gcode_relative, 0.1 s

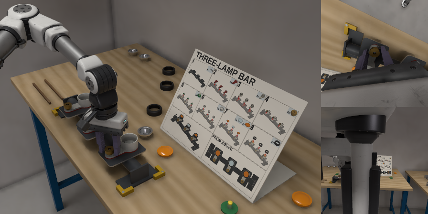R 560 -111 82, -1 -3 -100, -57 82 -2, 36. Base. Camera 233 -810 711, 50 68 -54, 80 -59 -1

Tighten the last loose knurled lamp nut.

G91 G1 X0.0 Y0.0 Z0.0 A0.0 B0.2 C11.6 S36.3
